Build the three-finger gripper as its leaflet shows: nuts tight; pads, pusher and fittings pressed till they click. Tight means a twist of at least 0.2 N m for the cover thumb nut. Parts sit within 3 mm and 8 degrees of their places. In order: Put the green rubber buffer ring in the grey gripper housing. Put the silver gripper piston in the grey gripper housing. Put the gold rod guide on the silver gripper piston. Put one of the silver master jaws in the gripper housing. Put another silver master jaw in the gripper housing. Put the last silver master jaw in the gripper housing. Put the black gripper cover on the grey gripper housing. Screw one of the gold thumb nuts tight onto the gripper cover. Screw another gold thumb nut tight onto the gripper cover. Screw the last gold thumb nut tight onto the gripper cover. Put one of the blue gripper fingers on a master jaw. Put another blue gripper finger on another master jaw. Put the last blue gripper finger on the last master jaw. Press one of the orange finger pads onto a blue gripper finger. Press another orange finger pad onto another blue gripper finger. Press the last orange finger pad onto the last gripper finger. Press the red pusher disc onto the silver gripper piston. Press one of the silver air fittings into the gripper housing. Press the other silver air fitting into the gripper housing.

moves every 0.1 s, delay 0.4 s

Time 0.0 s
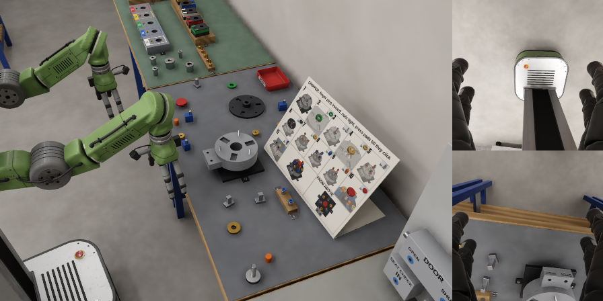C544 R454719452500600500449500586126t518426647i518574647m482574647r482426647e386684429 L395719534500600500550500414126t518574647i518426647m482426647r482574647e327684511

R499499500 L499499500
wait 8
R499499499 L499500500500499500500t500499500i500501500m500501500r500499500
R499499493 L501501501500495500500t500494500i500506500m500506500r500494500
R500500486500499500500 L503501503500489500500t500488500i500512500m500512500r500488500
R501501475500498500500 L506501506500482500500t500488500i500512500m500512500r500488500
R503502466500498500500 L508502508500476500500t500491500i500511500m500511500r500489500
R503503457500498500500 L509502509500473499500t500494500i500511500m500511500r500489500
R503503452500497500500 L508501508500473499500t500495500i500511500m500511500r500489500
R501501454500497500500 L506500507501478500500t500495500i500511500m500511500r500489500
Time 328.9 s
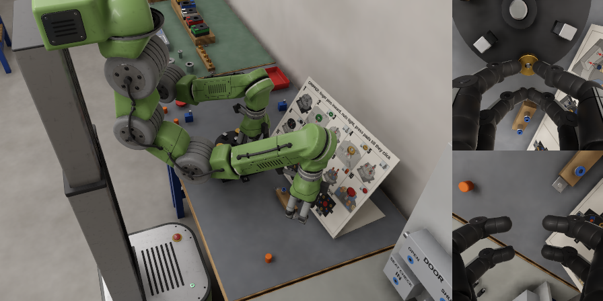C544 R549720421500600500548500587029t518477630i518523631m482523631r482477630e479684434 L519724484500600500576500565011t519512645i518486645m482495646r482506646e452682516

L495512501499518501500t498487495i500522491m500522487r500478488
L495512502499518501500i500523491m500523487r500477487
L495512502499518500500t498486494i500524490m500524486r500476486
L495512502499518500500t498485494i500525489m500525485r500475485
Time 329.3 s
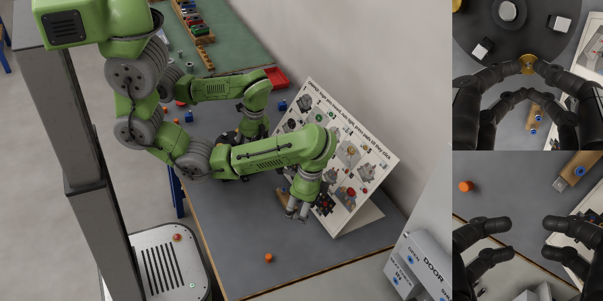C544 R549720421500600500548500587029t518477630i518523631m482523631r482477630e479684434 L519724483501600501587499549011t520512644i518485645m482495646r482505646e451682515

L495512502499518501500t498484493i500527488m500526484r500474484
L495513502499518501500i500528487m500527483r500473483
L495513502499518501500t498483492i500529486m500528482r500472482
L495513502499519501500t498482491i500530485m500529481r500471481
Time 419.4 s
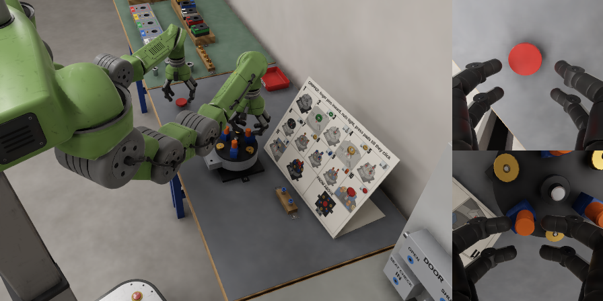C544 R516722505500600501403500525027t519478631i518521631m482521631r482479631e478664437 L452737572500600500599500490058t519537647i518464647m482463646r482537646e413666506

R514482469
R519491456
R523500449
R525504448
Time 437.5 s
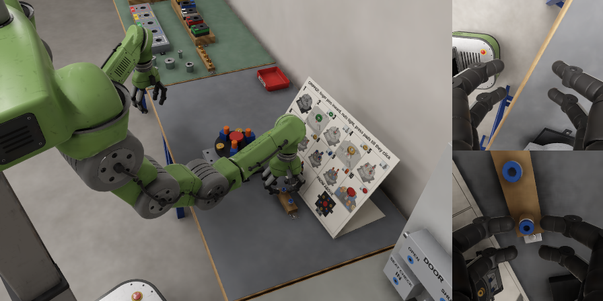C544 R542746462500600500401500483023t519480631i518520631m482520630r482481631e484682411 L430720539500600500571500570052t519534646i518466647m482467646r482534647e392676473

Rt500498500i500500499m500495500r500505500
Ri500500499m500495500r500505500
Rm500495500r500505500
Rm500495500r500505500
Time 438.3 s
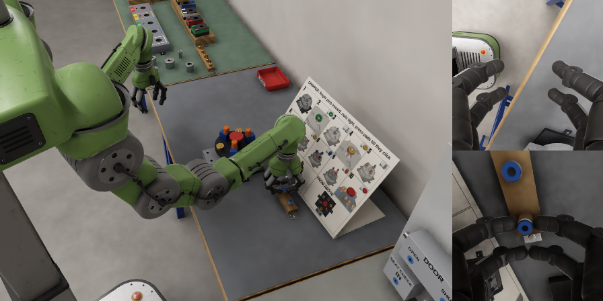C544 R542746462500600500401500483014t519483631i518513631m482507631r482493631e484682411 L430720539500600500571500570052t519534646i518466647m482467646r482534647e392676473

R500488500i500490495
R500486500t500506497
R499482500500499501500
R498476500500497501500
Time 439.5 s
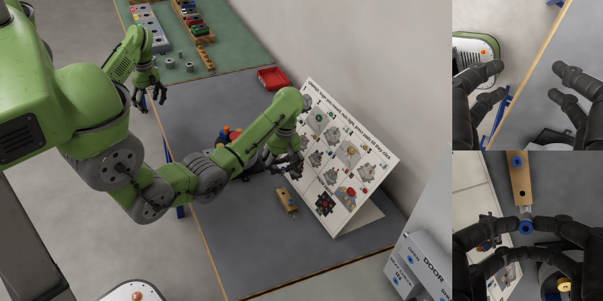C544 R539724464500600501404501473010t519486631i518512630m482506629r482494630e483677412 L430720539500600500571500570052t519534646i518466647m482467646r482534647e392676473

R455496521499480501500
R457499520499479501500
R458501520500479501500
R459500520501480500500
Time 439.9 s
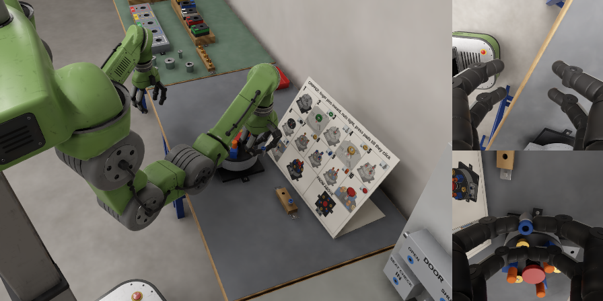C544 R520710472500600501416501446010t519486631i518512630m482506629r482494630e476672414 L429720539500600500571500570052t519534646i518466647m482467646r482534647e392676473

R457502521500480500500
R456505522500480501500
R457512522500480501500
R460519520501481500500
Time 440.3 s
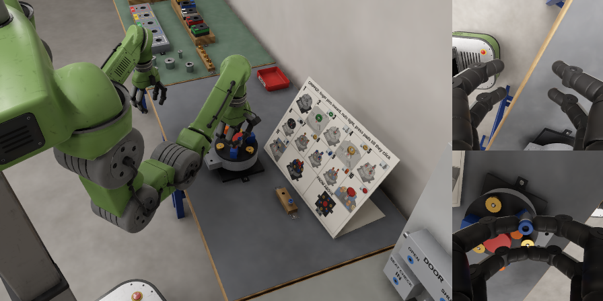C544 R502710481500600500435500424010t519486631i518512630m482506629r482494630e468671417 L429720539500600500571500570052t519534646i518466647m482467646r482534647e392676473

R469527515501484500500e487507503 Le501501501
R479532509501488500500
R489529502501493501500
R496521498501497501500
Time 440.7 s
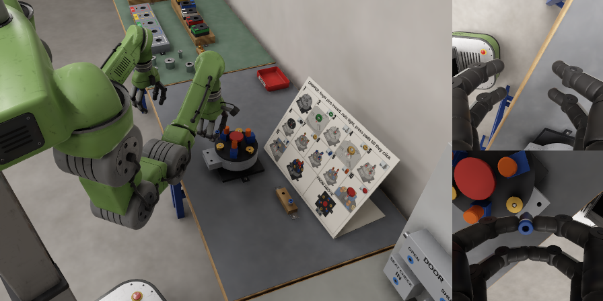C544 R484714490500600499460499409010t519486631i518512630m482506629r482494630e461672420 L429720539500600500571500570052t519534646i518466647m482467646r482534647e392676473

R499510498501499500500
R500503498
hold
hold
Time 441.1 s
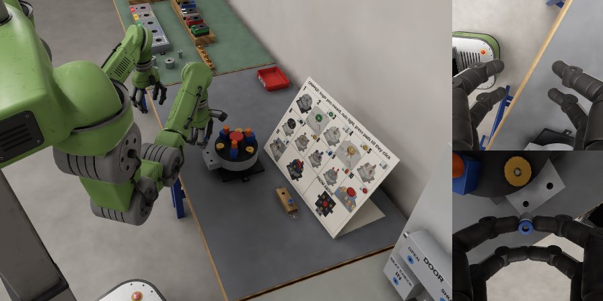C544 R476725494499600499474499403010t519486631i518512630m482506629r482494630e457676421 L429720539500600500571500570052t519534646i518466647m482467646r482534647e393676473

hold
hold
R501500498
hold
hold
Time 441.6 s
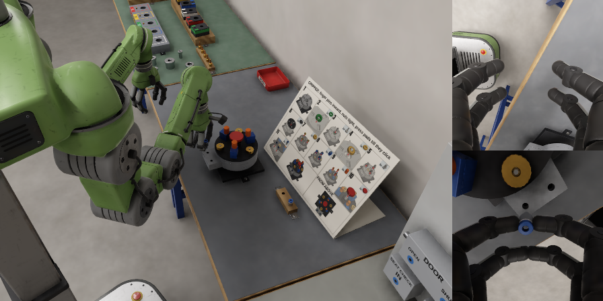C544 R476727494500600500475500403010t519486631i518512630m482506629r482494630e456677420 L429720539500600500571500570052t519534646i518466647m482467646r482534647e392676473

hold
R501504498501500501500
R502508497502500502500
R502512497
R502511498
R501510499
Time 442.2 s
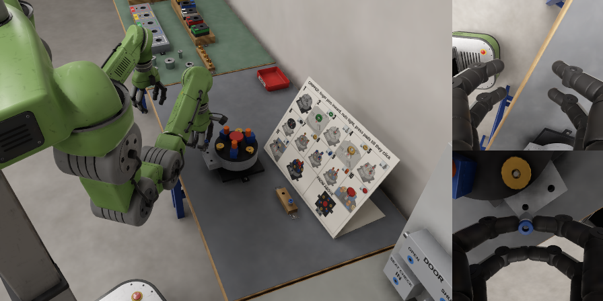C544 R477727494500600500475500403010t519486631i518512630m482506629r482494630e456677420 L429720539500600500571500570052t519534646i518466647m482467646r482534647e393676473

R501507499
R500505498
Ri500491496
hold
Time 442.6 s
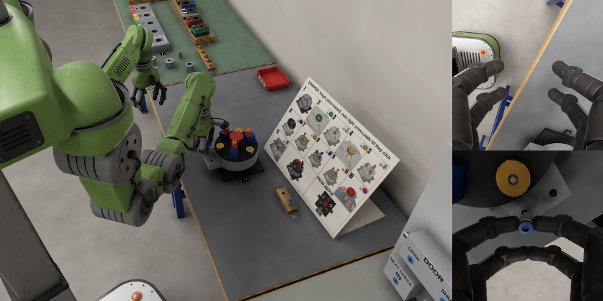C544 R477732494498600501475501403010t519486631i518512630m482506629r482494630e457679419 L429720539500600500571500570052t519534646i518466647m482467646r482534647e393676473

hold
R500502498t500507496i500489494m500491495r500509495
R500505498t500510494i500484491m500487492r500513492
R499506498t500511494m500486491r500514491
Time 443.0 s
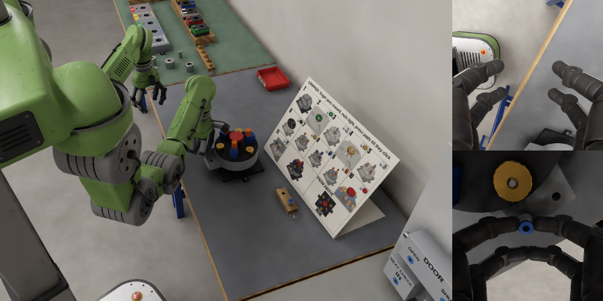C544 R478734494498600501475501403009t519486630i518512630m482506629r482494630e457680419 L429720539500600500571500570052t519534646i518466647m482467646r482534647e393676474

R499506498
hold
hold
R500502497
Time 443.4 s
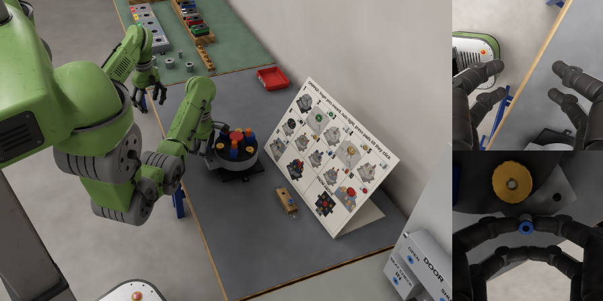C544 R478735494498600502475501403009t519486630i518511631m482506629r482494630e457680419 L429720539500600500571500570052t519534646i518466647m482467646r482534647e392676473

R500499497
R500497497500500501500
R501495497
R501495497
R500494497
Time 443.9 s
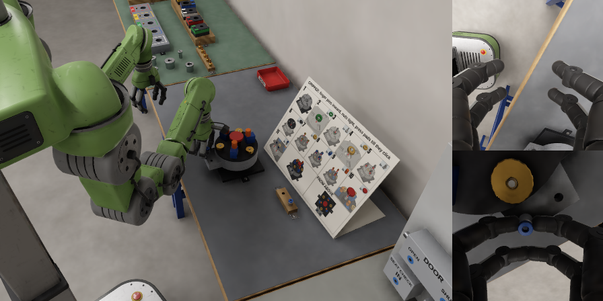C544 R477736494498600502475501403009t519486630i518511630m482505629r482495629e457681419 L429720539500600500571500570052t519534646i518466647m482467646r482534647e393676474

hold
hold
hold
Rt500507496i500492495m500493496r500507496
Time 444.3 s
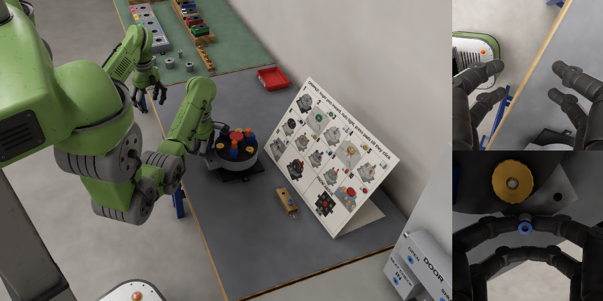C544 R477735494497600501475500403009t519486631i518511631m482505629r482495629e457680419 L429720539500600500571500570052t519534646i518466647m482467646r482534647e392676473

Rt500501500i500499500m500499500r500501500
Rt500499500i500501500m500501500r500499500
Rt500499499i500502500m500501500r500499500
Rt500499498i500502499m500502499r500498499
Rt500498498i500503499m500502499r500498499
Rt500494499i500508499m500511500r500489500
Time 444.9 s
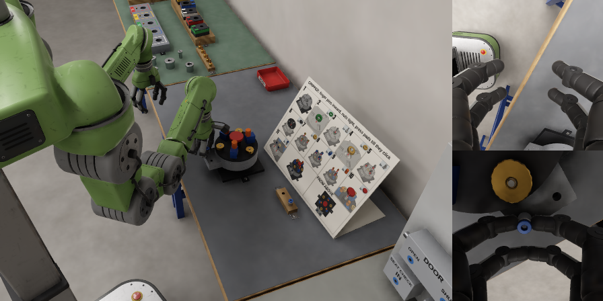C544 R477735494497600501475500403010t519484633i518510632m482506629r482494630e457680419 L429720539500600500571500570052t519534646i518466647m482467646r482534647e392676473

Rt499495499r500489501
Rt499498499i500505500m500509501
R500499498t500503499
Rm500502501
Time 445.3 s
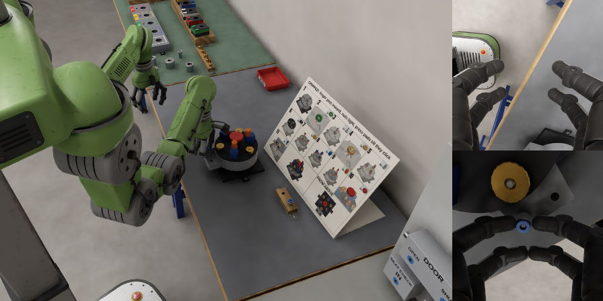C544 R478734493497600502475501403015t519482632i518513631m482508629r482492630e457680419 L429720539500600500571500570052t519534646i518466647m482467646r482534647e393676473

Rt500503500r500499500
R500495499500500499500
R500488499499500498500
R502478498
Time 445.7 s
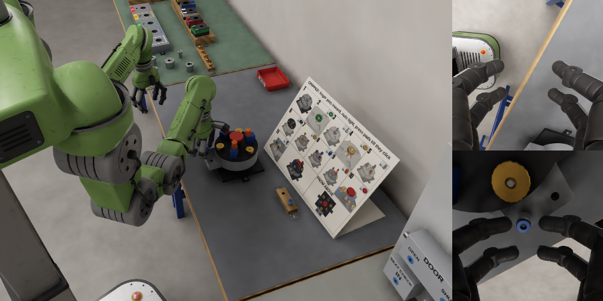C544 R477734493497600502475501403025t518478631i518519631m482518630r482482631e457680419 L429720539500600500571500570052t519534646i518466647m482467646r482534647e393676473

R506468495499499499500
R516463488499498500500
R529464479499497500500
R538473470499496500500
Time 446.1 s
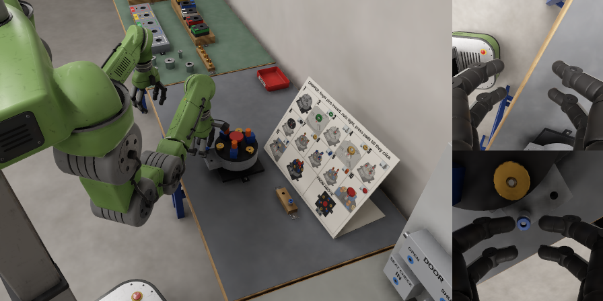C544 R478732493499600501475501403022t518481631i518519631m482519631r482481631e457679419 L429720539500600500571500570052t519534646i518466647m482467646r482534647e393676473

R543482466500495500500
R545491463499495500500
R545498463499495500500
R544502464499495500500
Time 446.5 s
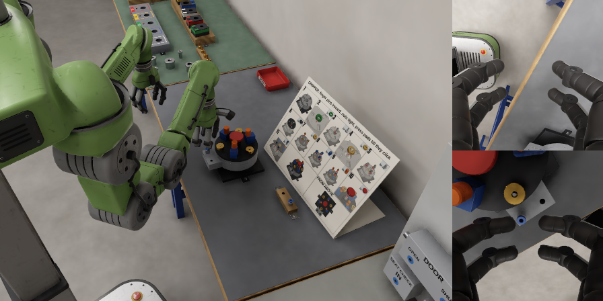C544 R484718489500600500477500403022t518481631i518519631m482519631r482481631e459674418 L429720539500600500571500570052t519534646i518466647m482467646r482534647e393676474

R543504465499495500500
R544503466499495499500
R544500467500496499500
R544502467500496499500
